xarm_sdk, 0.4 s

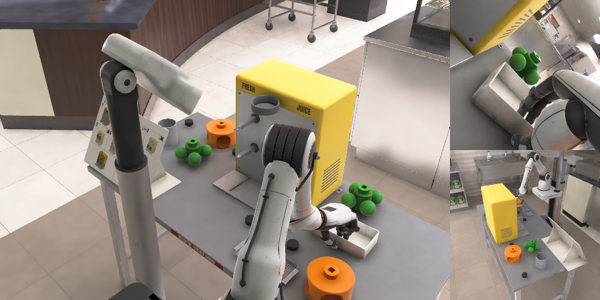R 663 125 34, 25 -25 -94, 97 5 25, 26, tips 21 43 177, 34 90 178, 9 91 178, -14 57 94, -30 55 84. Base. Camera -381 -370 1135, 59 58 -56, 69 -72 -1
arm.set_servo_cartesian([662.6, 124.6, 34.3, 165.2, 14.6, 89.2])
arm.set_gripper_position(164)
arm.move_thumb(21.2, 42.7, 176.5)
arm.move_index(33.5, 90.2, 177.9)
arm.move_middle(9.0, 90.6, 177.5)
arm.move_ring(-14.0, 57.2, 93.9)
arm.move_little(-30.3, 55.5, 84.4)
base.move(0.0, 0.0, 0.0)

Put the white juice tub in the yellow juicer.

arm.set_servo_cartesian([662.7, 124.7, 34.3, 165.2, 14.6, 89.2])
arm.set_gripper_position(102)
arm.move_thumb(21.2, 47.7, 176.5)
arm.move_index(33.6, 85.2, 177.9)
arm.move_middle(9.0, 86.6, 177.5)
arm.move_ring(-14.1, 57.1, 94.0)
arm.move_little(-29.9, 55.3, 84.8)
base.move(0.0, -0.1, 0.0)
